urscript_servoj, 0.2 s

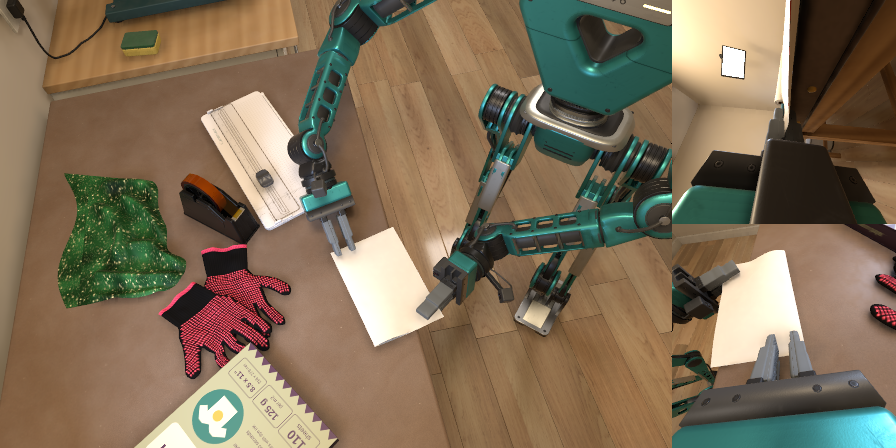R joints 19 53 -37 85 -79 43 -64, 492 -260 19, 43 64 -64, 83 -55 0, 18. L joints 30 -1 -84 53 -76 -62 27, 521 -57 5, 99 -16 5, 7 11 -99, 6. Torso joints 191. Camera 862 76 907, -39 -36 -85, -57 82 -9
servoj([0.3347, 0.9249, -0.6389, 1.4799, -1.3717, 0.7518, -1.1235]) # right
rq_move(205) # right
servoj([0.5180, -0.0133, -1.4627, 0.9314, -1.3338, -1.0832, 0.4709]) # left
rq_move(239) # left
set_torso([0.191])

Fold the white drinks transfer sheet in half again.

servoj([0.3364, 0.9219, -0.6450, 1.4742, -1.3789, 0.7535, -1.1211]) # right
servoj([0.5366, -0.0416, -1.5167, 0.8401, -1.4255, -1.1453, 0.3590]) # left
rq_move(255) # left
